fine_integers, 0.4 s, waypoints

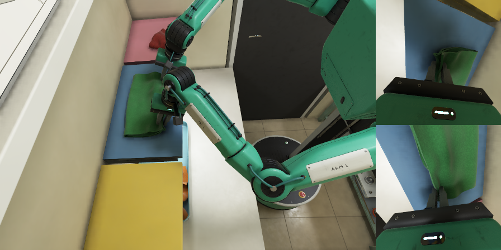R 768 -113 424, 42 5 -90, 91 -5 42, 6. L 768 98 423, 41 6 -91, 91 0 41, 15. Base. Camera 631 468 1027, 6 -50 -86, -100 2 -8
76794,-11278,42443,20464,19591,5051,637,76818,9794,42340,19947,20256,4950,1476,0,0,0

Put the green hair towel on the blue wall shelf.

76073,-11244,42762,21105,20143,4164,4633,76092,9816,42942,20529,20786,4110,4070,-1,4,3
